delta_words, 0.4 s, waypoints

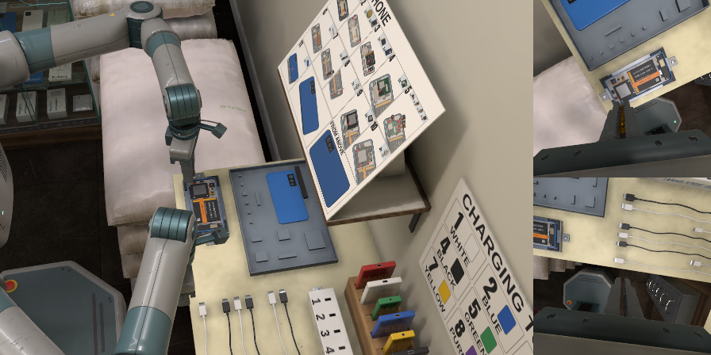R -121 1107 547, 0 100 0, 21 0 -98, 8. L -141 1156 906, 0 100 0, -12 0 -99, 10. Base. Camera 1219, 4 79 62, 100 -5 0

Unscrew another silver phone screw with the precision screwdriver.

R down 1 tipaway 0 open 1 L near 1 cw 58 close 10 B500500500
